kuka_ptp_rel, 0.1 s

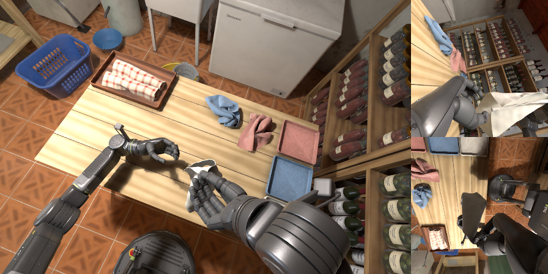R joints 116 32 -69 85 113 -94 -167, 476 -59 459, 51 76 -40, -34 -25 -91, 0, tips 10 46 122, 21 46 124, 4 56 126, -12 50 121, -27 49 109. L joints 46 23 -35 55 144 -70 16, 552 83 175, -43 -80 41, -83 53 16, 35, tips 15 -22 124, 21 -72 125, 4 -72 126, -13 -73 122, -27 -76 109. Torso joints 329. Base. Camera 385 -48 858, 39 5 -92, 34 -93 9

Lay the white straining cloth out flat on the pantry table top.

R: GRIP(0.4)
L: PTP_REL {A1 -0.64, A2 -0.29, A3 0.06, A4 2.09, A5 -0.71, A6 1.62, A7 0.84}
L: GRIP(30.6)
